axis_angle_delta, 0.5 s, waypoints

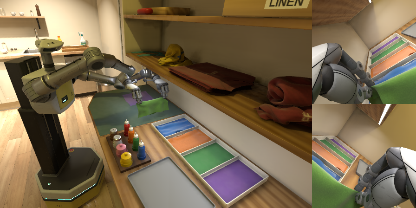R 656 -42 155, 27 -38 -88, 52 -71 47, 0, tips 18 45 134, 25 60 136, 7 58 134, -11 47 60. L 837 60 156, 29 -38 -88, -53 70 -47, 0, tips 18 -48 133, 27 -60 137, 6 -51 133, -11 -47 61. Base. Camera 796 -1111 699, -2 89 -46, 100 3 2

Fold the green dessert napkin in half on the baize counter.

right position: -0.4 0.7 -1.5; rotation: 0.80 0.55 -0.24 3.2; thumb: 0.1 1.5 -0.5; index: -0.2 -0.9 -0.3; middle: -0.1 -0.7 -0.3; ring: 0.0 -0.1 0.0
left position: -0.4 0.8 -1.5; rotation: 0.84 0.54 -0.01 3.2; thumb: 0.1 -1.4 -0.6; index: -0.4 1.2 -0.5; middle: 0.0 0.4 -0.2; ring: 0.0 0.0 0.0
base: 0.0 0.0 0.0
